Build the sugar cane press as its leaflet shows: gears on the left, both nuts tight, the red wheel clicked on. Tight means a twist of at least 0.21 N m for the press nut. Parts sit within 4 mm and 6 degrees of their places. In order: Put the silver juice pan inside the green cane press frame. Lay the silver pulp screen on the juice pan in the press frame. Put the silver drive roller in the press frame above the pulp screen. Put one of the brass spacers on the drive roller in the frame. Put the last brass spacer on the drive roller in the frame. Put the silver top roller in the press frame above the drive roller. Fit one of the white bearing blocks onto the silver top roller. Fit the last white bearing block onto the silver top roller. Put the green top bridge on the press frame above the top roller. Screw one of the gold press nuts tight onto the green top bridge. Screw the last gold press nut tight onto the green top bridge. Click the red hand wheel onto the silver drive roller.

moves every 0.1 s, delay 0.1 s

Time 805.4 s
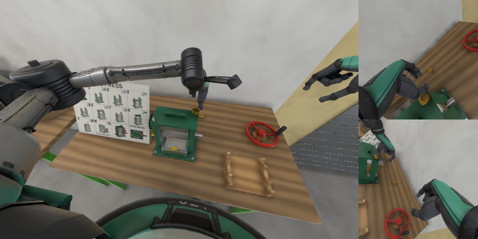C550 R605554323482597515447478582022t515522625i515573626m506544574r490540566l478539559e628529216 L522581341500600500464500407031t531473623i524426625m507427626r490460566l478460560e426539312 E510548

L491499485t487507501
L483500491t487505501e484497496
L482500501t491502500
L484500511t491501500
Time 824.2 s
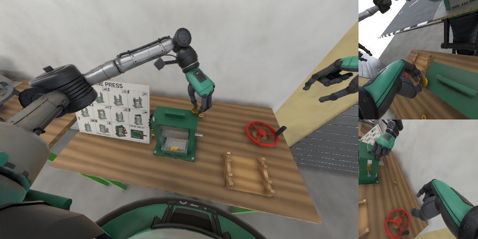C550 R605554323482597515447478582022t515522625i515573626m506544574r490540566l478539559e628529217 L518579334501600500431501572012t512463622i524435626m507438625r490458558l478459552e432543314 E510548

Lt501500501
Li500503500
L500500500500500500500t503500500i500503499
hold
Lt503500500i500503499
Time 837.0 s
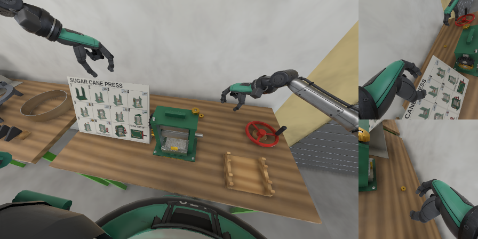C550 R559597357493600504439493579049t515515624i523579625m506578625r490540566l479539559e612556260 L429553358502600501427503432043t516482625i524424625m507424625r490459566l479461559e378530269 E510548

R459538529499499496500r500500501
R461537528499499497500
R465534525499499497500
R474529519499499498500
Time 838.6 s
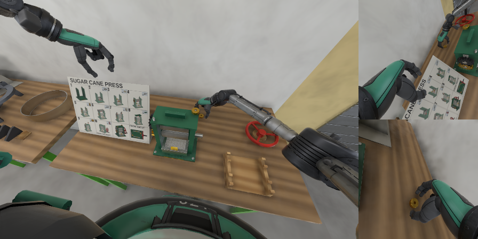C550 R535632374500600499436500577050t515514624i523579625m506579625r490540566l479539560e581567280 L429553358502600501427503432043t516482625i524424625m507424625r490459566l479461559e378530269 E510548

R500507499
hold
hold
hold
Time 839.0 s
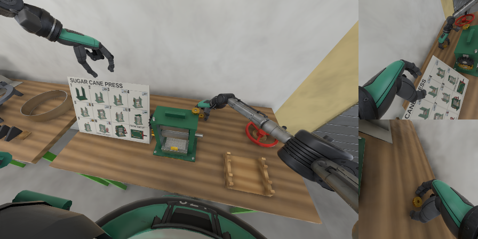C550 R535636374500600500436500577050t515514624i523579625m506579625r490540566l479539560e580568280 L429554358502600501427503432043t516482625i524424625m507424625r490459566l479461559e378530269 E510548

Rt500503500i500497500m500497500
Rt500509500i500492500m500492500
Rt500512500i500488500m500488500
Rt500512500i500488500m500488500
Rt500502500i500499500m500499500
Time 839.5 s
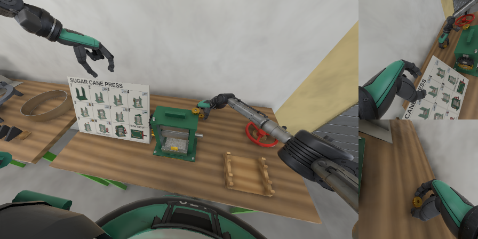C550 R535636374500600500436500577032t515523624i523570625m506570625r490540566l479539560e580568280 L429554358503600501427503432043t516482625i524424625m507424625r490459566l479461559e378530269 E510548

Rt501511497i500495498m500495498r500501498l500500498
Rt502521493i499490497m500490496r500500497
Rt503529490i498485496m500485495r500500497l501500497
R500499500t502522492i498489497m500487495r500500497
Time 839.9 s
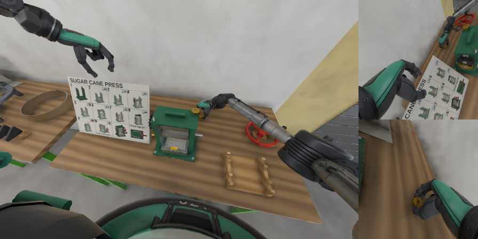C550 R535636374500600500436500577022t516529623i524565625m506567625r490540564l478540558e580568280 L429554358502600501427503432043t516482625i524424625m507424625r490459566l479461559e378530269 E510548

R500495500t501517495i499492498m500490496r500500497l501501497
R500489500t501516495i499493498r500500497
R499478500r500500497l500500498
R498469498t501515496i499494499m499491497r500500497l500500498
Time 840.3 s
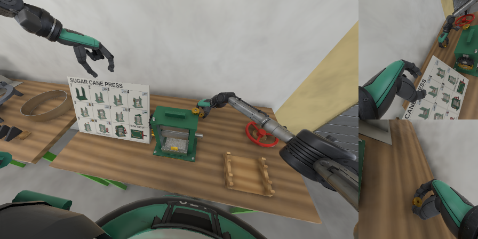C550 R535633374500600500436500577022t516529624i524564625m507567625r490540561l479540555e581568280 L429554358503600501427503432043t516482625i524424625m507424625r490459566l479461559e378530269 E510548

R494456495500499500500t501516495i499493498l500500498
R490448491t501518494m499490496r500501497l500501498e518482501
R486442489500498500500t501519494i499492497m500489496l500501498e517479502
R485441488499497500500t501520494i499490498m500488496e513479503
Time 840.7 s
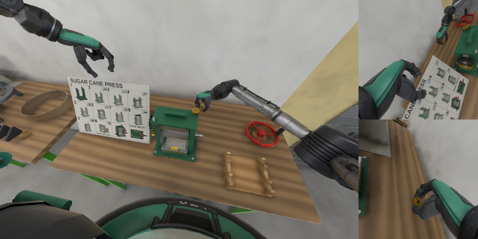C550 R532615371500600500436500577022t516529624i524564625m506567625r490541558l479541553e587563280 L429554358503600501427503432043t516482625i524424625m507424625r490459566l479461559e378530269 E510548

R485441488r500501499e509480504
R486441488499498500500e507479505
R486441488500497500500e504479506
R485442487t501516495i498494497m500490496r499501499l500501499e501479507
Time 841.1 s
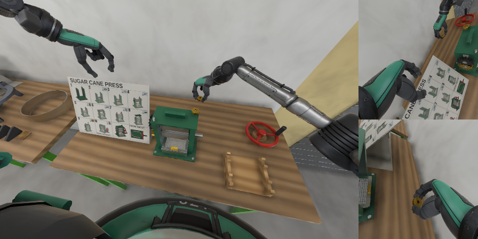C550 R527592366500600500433500574021t515529624i524563625m506567625r490542557l478541552e591554281 L429554358503600501427503432043t516482625i524424625m507424625r490459566l479461559e378530269 E510548

R483447486499497500500t501514496i498495498m500491497e499480507
R481455484499497500500t500513496m500492497r499502499e497482507
R477469481499496501500m500491497e496489505
R475480479500496501500t500514496r500501500
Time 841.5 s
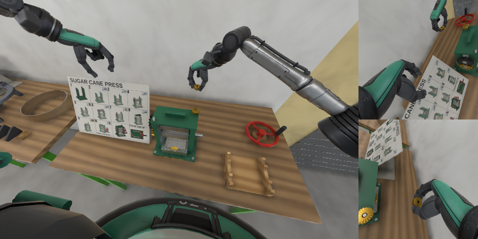C550 R519572360500600500430500571022t515529624i523564625m506567625r490543556l478542551e592547284 L429553358502600501427503432043t516482625i524424625m507424625r490459566l479461559e378530269 E510548

R476492479500496500500t501515496
R478497480500496500500m500490497
R472499475500495500500
R463499468500494500500i499494498
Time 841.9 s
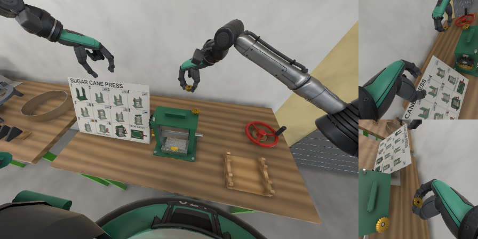C550 R510569352500600500426500567022t515529624i523564625m506567626r490543556l478542551e590546285 L429554358502600501427503432043t516482625i524424625m507424625r490459566l479461559e378530269 E510548

R456499462500492500500
R455499460499492500500
R454499459499492500500e481499509
R455500461500493500500e480498509
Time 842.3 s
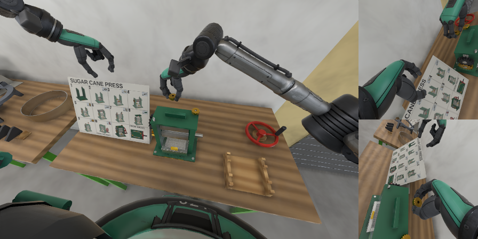C550 R492569337500600500419501559022t515529624i523564625m506567626r490543556l478542551e585547287 L429554358502600501427503432043t516482625i524424625m507424625r490459566l479461559e378530269 E510548

R461500466500493501500
R470503473500495501500
R481510483500497501500t501514496i499495499
R491515491500498500500
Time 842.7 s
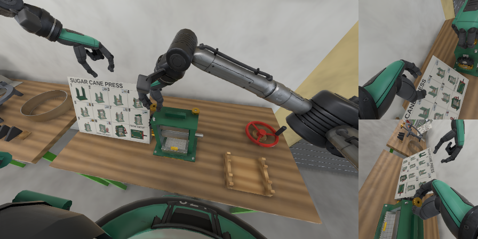C550 R478570325500600500415500552022t515529624i523564625m506567626r490543556l478542551e577547290 L429554358503600501427503432043t516482625i524424625m507424625r490459566l479461559e378530269 E510548

R497512496
hold
Rt501513496m500491496
Rt501513497
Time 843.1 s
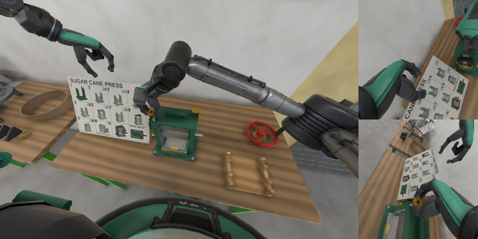C550 R476574323500600500414500551022t515529624i523564625m506567626r490543556l478542551e576549290 L429554358502600501427503432043t516482625i524424625m507424625r490459566l479461559e378530269 E510548

Ri500496499
R501500499
R502501498
R503503497
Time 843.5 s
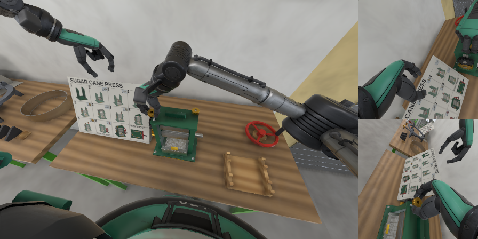C550 R477574323500600500414500551022t515528624i524563625m507566625r490543556l478542551e576549290 L429554358503600501427503432043t516482625i524424625m507424625r490459566l479461559e378530269 E510548

R502504498
R500505499t500512497m499492497
R499505499i499497499
R500506499t500511497
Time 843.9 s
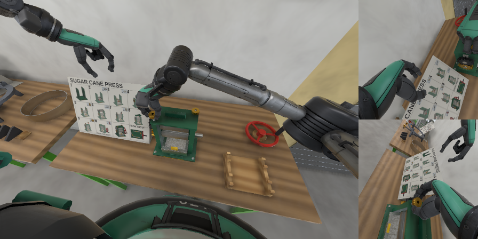C550 R477576322500600500414500551022t515528624i524563625m506566625r490543556l478542551e577550289 L429554358502600501427503432043t516482625i524424625m507424625r490459566l479461559e378530269 E510548

R500506500m500493497
R501506500
R500505500t500512497m500492497
R500504500t500514496i499496499
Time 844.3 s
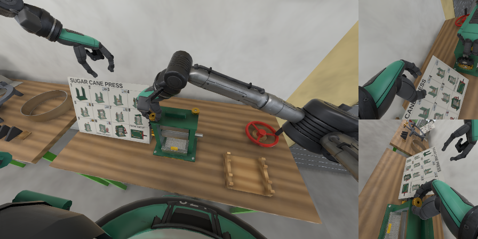C550 R477579322500600500414500551022t515528624i524564625m506566625r490543556l478542551e577551289 L429553358502600501427503432043t516482625i524424625m507424625r490459566l479461559e378530269 E510548

R500502500
hold
hold
R500500502500518500500
R499500503500535500500
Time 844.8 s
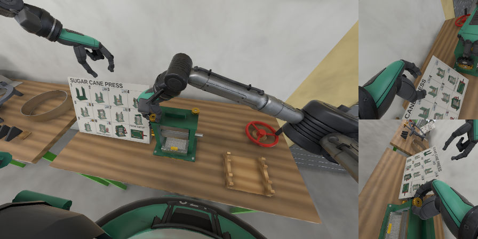C550 R477579322500600500414500551022t515528624i524563625m506566625r490543556l478542551e577552289 L429553358503600501427503432043t516482625i524424625m507424625r490459566l479461559e378530269 E510548

R499500502501545500500
R499500502501546500500e476497507
R500500502501547500500
R500500501500543500500
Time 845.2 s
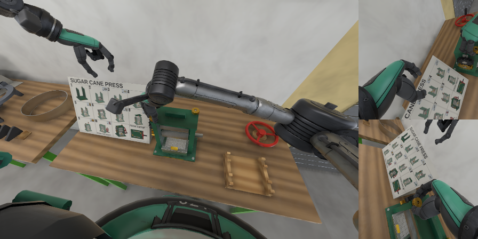C550 R477580323500600500453500588022t515528624i524563625m506566625r490543556l478542551e571551291 L429553358502600501427503432043t516482625i524424625m507424625r490459566l479461559e378530269 E510548

R501500501500528500500
R501500501500512499500
hold
hold
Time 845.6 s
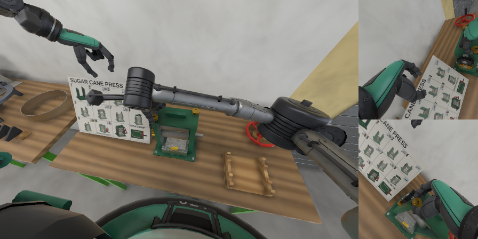C550 R477580323500600500493500600022t515528624i524563625m506566625r490543556l478542551e562552292 L429554358503600501427503432043t516482625i524424625m507424625r490459566l479461559e378530269 E510548

R501500500
R501501501500498500500t500507499i500498500m500496499
R501502501500495500500t499500500i500499500m500499500
R501502502500486500500t500499500i500501500m500501500
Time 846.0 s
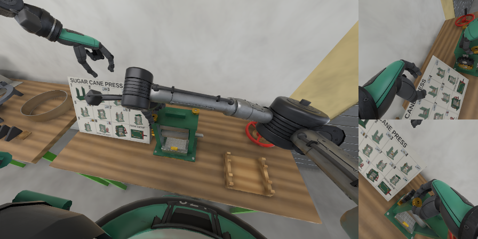C550 R477580323500600500493500600022t515528624i524563625m506566625r490543556l478542551e562551292 L429554358503600501427503432043t516482625i524424625m507424625r490459566l479461559e378530269 E510548

R500502501499471500500t500499500i500502500m500502500
R501502500499460500500t499499500i500503500m500503500e531498495
R501501500500456500500t499499499i500504500m500504500
R501500500500456500500t499495499i500507500m500505500r500498504l500498503
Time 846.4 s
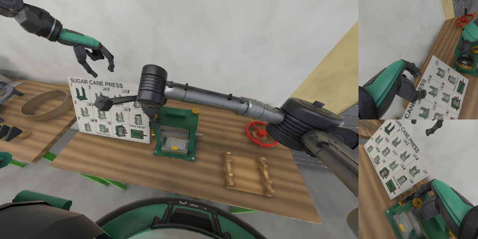C550 R477580323501600499460501592027t516524625i524565625m506568625r490543556l478542551e569552291 L429554358503600501427503432043t516482625i524424625m507424625r490459566l479461559e378530269 E510548

R500500500500456501500i500507500r500499503l500499503
R497499501500465501500r500498507l500499503
R493499504500481501500t500499500m500501500r500500504l501499505
R487499502500493501500r500500504
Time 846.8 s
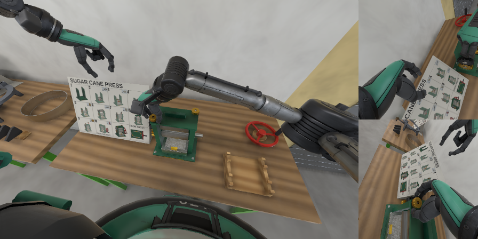C550 R476581323501600500418501557038t515520624i524572625m506572625r490542559l478541554e576551289 L429554358502600501427503432043t516482625i524424625m507424625r490459566l479461559e378530269 E510548

R484499497r500500502l501499504
R482500497t501506500r500500502l501499503
R481500504t502510500l500500501
R486500513t501513500r500500502l500500501
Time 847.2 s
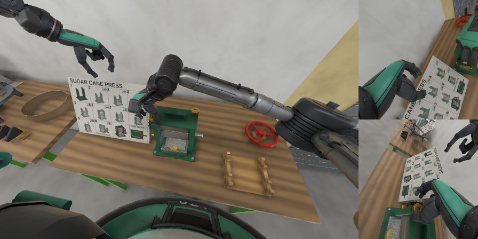C550 R471581323500600500414500551047t515511624i524573625m506573625r490541564l479539558e571551291 L429554358502600501427503432043t516482625i524424625m507424625r490459566l479461559e377530269 E510548

R495500520t498516499r500499501
R507500520t493514498
R517500514t491508499r500499501
R521500503t490500500
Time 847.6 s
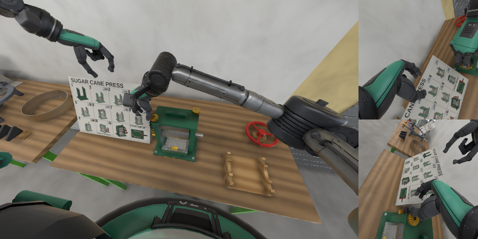C550 R469580328500600500414500552031t522527624i524573625m506573625r490541565l478539559e569551292 L429554358503600501427503432043t516482625i524424625m507424625r490459566l479461559e378530269 E510548

R519501491t492493501
R510501483t495488502
R498501479t500483503
R487501482t503484503e494498502
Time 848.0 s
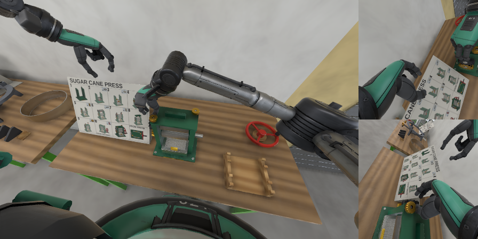C550 R474580327500600501414500552025t506534621i524573625m506573625r490540566l478539559e574551289 L429554358502600501427503432043t516482625i524424625m507424625r490459566l479461559e378530268 E510548

R480500489t508489502
R480500500t513498502
R484500509t517508502
R493500514t521517502
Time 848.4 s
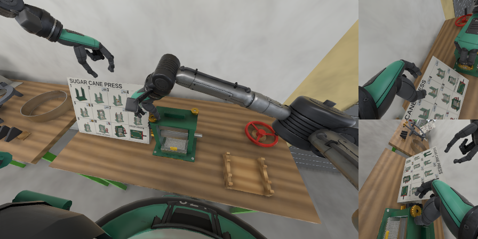C550 R470581325501600500414500551055t499503622i524573625m506573625r490540566l478539559e570550291 L429554358502600501427502432043t516482625i524424625m507424625r490459566l479461559e377530269 E510548

R501500514t523525501
R507500507t521530500
R510500497t518531498
R507500487t515528497
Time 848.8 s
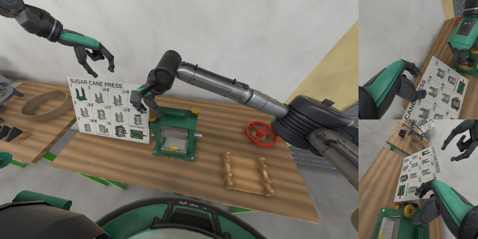C550 R472580330501600500414500551051t513507624i524573625m506573625r490540566l478539559e570550291 L429554358502600501427502432043t516482625i524424625m507424625r490459566l479461559e377530269 E510548

R500500480t514524496
R490500478
R480499481
R474499489
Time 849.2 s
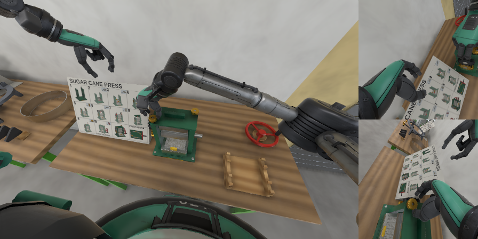C550 R475581326501600501414500551037t511521624i524573625m506573625r490540566l478539559e573551289 L429554358502600501427502432043t516482625i524424625m507424625r490459566l479461559e377530268 E510548

R474499503t514523495
R486501515t499508498
R501501519t490489503
R513500515t487485503
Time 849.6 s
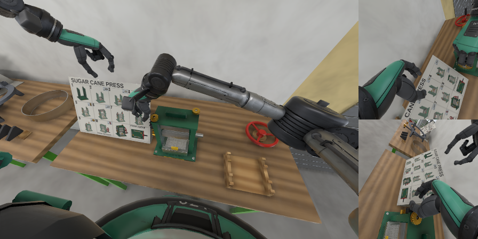C550 R468581326501600500414500551021t528537621i524573625m506573625r490540566l478539559e569551292 L429554358503600501427503432043t516482625i524424625m507424625r490459566l479461559e379530269 E510548

R519499506t490487502
R519500495t492488502
R515501485t494483503
R505502479t499479504
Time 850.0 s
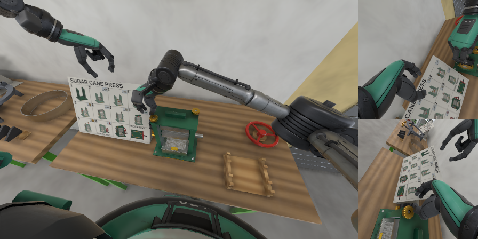C550 R473580330500600501414500552023t514535621i524573625m506573625r490540566l478539559e572551290 L429554358503600501427503432043t516482625i524424625m507424625r490459566l479461559e378530268 E510548

R494502478t504479503e500500500
R485501484t509487502e491498503
R480499495t512497501
R483500506t511504500
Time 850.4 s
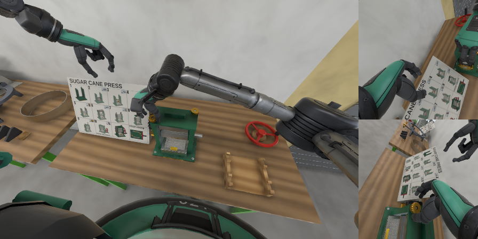C550 R472581324500600500414500551050t508508624i524573625m506573625r490540566l478539559e572551290 L429554358502600501427502432043t516482625i524424625m507424625r490459566l479461559e377530269 E510548

R490500515t508511500
R501500519t502516500
R512500517t498518500
R519500509t493516499
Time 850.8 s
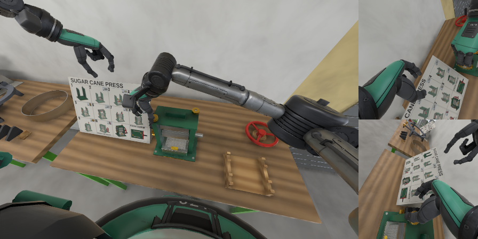C550 R468580327500600500414500551050t528508624i524573625m506573625r490540566l478539559e568550292 L429554358503600501427503432043t516482625i524424625m507424625r490459566l479461559e378530269 E510548

R521501500t487511499
R516501493t483503500
R508501489t482495502
R499501490t481488504
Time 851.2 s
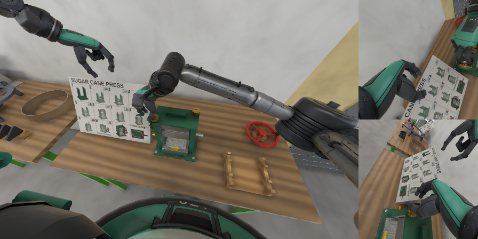C550 R473580326499600500415499552024t533534620i524573625m506573625r490540566l478539559e574551291 L429554358503600501427503432043t516482625i524424625m507424625r490459566l479461559e378530269 E510548

R491502495t481486503
R487502503t480489501
R488502512t479492499
R496501518t481496498
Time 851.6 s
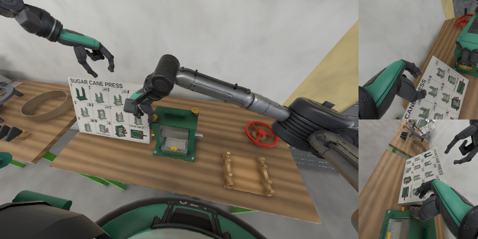C550 R469580323500600500414500552038t519520624i524573625m506573625r490540566l478539559e570551291 L429554358502600501427503432043t516482625i524424625m507424625r490459566l479461559e378530269 E510548

R507501522t481502498
R517501520t480507497
R523501513t477509497
R524502505t473508497
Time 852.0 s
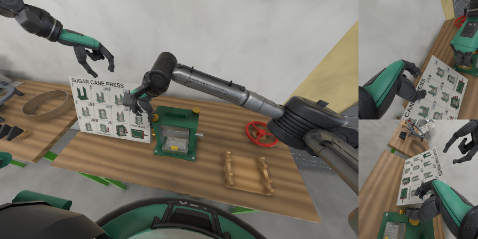C550 R469580328500600499415500552045t526513625i524573625m506573625r490540566l478539559e569551293 L429553358503600502427503432043t516482625i524424625m507424625r490459566l479461559e379530270 E510548

R519502499t472504498
R511502496t471499498e508498499
R500501497t471498497
R491501503t474501496
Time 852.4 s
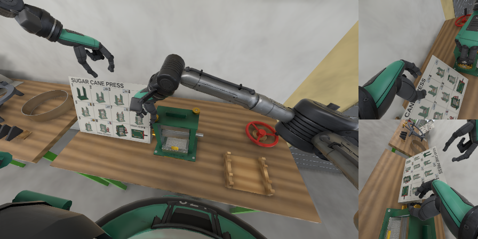C550 R473580324500600500415500552038t520520625i524573625m506573625r490540566l478539559e574551291 L429553358503600501427503432043t516482625i524424625m507424625r490459566l479461559e378530270 E510548

R484501509t484508496
R485500515t491515497
R492499518t500522499
R501499515t509523501
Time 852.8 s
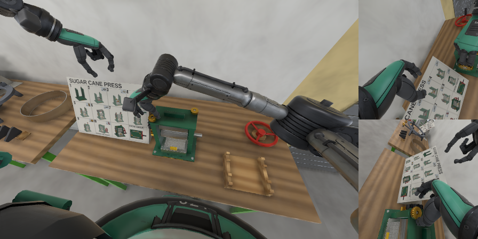C550 R469580326500600500415500552051t490507620i524573625m506573625r490540566l478539559e568550291 L429553358502600501427503432043t516482625i524424625m507424625r490459566l479461559e377530269 E510548

R512500508t513511502
R515500503t515498503
R511499500t514493503
Rt511493502
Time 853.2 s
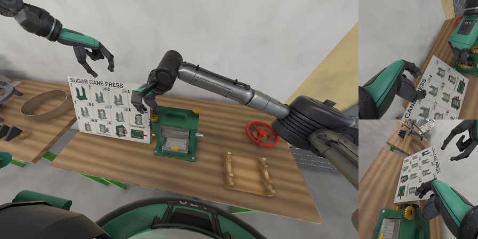C550 R472580330500600500414500551030t503528622i524573625m506573625r490540566l478539559e571550291 L429553358503600501427503432043t516482625i524424625m507424625r490459566l479461559e378530269 E510548

Rt508495501
R498500499t508495501
R499500497t508496501
R503499490t508497501
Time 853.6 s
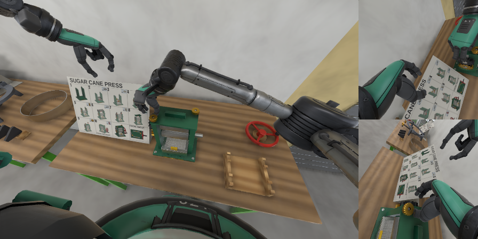C550 R473580330500600500414500551037t511521624i524573625m506573625r490540566l478539559e572550290 L429554358502600501427503432043t516482625i524424625m507424625r490459566l479461559e378530268 E510548

R505499483t508497501
R499499479t509498500
R490500480t511499500
R482500487t511503500
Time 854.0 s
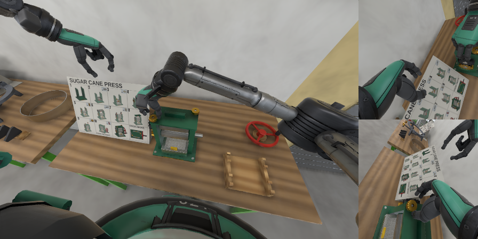C550 R474580326500600501414500551043t511516625i524573625m506573625r490540566l478539559e574551289 L429553358502600501427502432043t516482625i524424625m507424625r490459566l479461559e377530268 E510548

R479500498t508508500
R484500510t502509499
R493500517t500507499
R506500517t498505500
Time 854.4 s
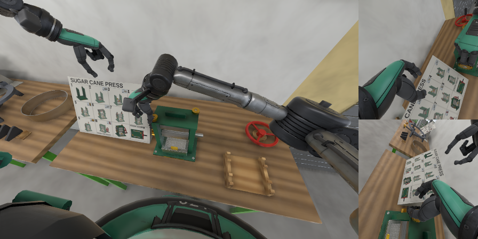C550 R468580325500600500414500551040t523519625i524573625m506573625r490540566l478539559e569551292 L429553358503600501427503432043t516482625i524424625m507424625r490459566l479461559e378530269 E510548

R515500513
R520500505t494497501
R520501496t491490502e519499496
R515503487t489483503
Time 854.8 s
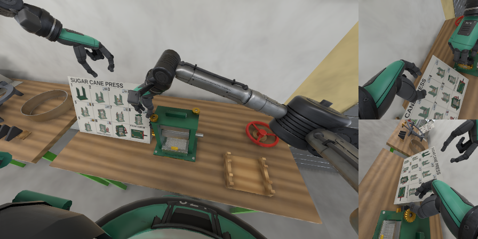C550 R471580329500600500414500552023t526535622i524573625m506573625r490540566l478539559e571551291 L429554358503600501427503432043t516482625i524424625m507424625r490459566l479461559e378530269 E510548

R508504482t487476504
R498504483t486469505
R491504489t490462505
R490505499t493459505
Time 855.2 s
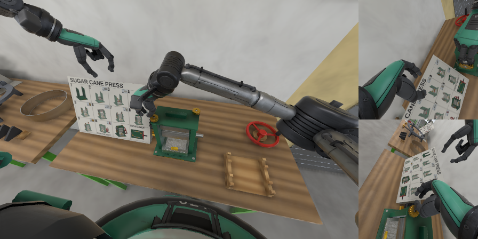C550 R472579324499600501414499552016t515543619i524573625m506573625r490540566l478539559e573550290 L429554358503600501427503432043t516482625i524424625m507424625r490459566l479461559e378530268 E510548

R493505509t497459503
R502505515t499462501
R512505517t498466499
R521506511t495471498
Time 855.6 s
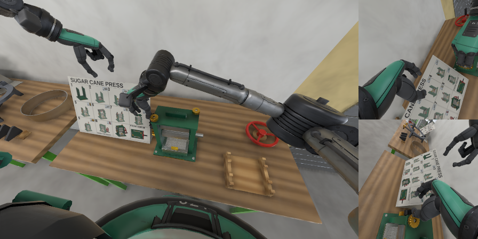C550 R467579327500600500414500551037t516521624i524573625m506573625r490540566l478539559e568550292 L429554358503600501427503432043t516482625i524424625m507424625r490459566l479461559e379530269 E510548

R527506504t490473498
R527506495
R523507488t484467499
R514507485t482464500
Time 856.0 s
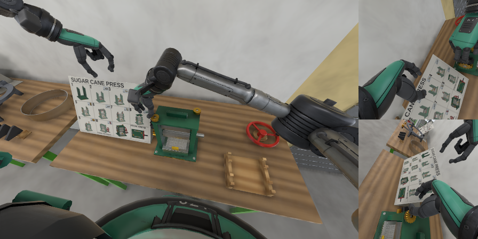C550 R471578328499600500415499552028t526530622i524573625m506573625r490540566l478539559e573550291 L429554358503600501427503432043t516482625i524424625m507424625r490459566l479461559e379530269 E510548

R504507486t480463500
R496506498t480475498
R486501505t496508500
R487500513t506520502
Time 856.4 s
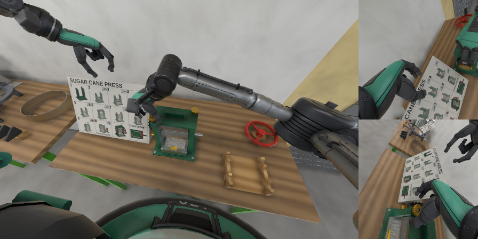C550 R470580323500600500415500552060t508498623i524573625m506573625r490540566l478539559e571551291 L429553358502600501427503432043t516482625i524424625m507424625r490459566l479461559e377530269 E510548

R494500516t508521502
R505499515t507530501
R511500513t502536500
R513501505t499539497
